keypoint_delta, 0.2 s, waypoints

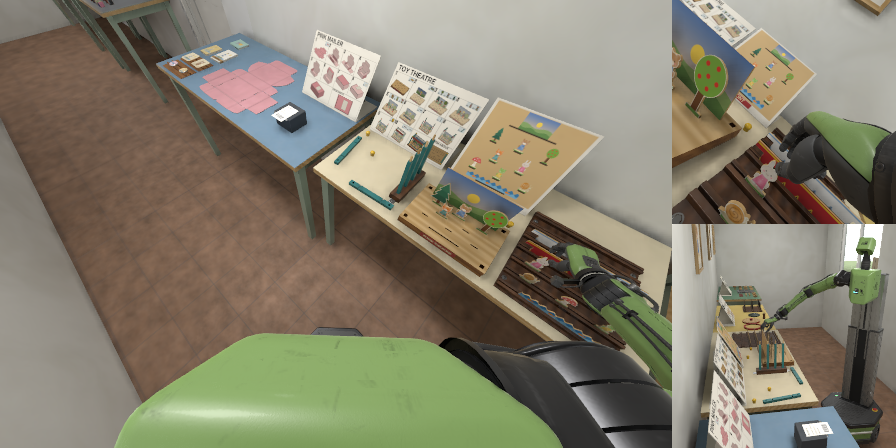R 666 648 253, 20 94 27, 43 -33 84, 18, tips 16 43 123, 21 78 126, 4 74 126, -9 33 67. Base. Camera 1556, 0 86 51, 100 0 0

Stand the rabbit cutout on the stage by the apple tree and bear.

R499517501503499502500503494t500499500i500501500m500500500r500500500 B500500499
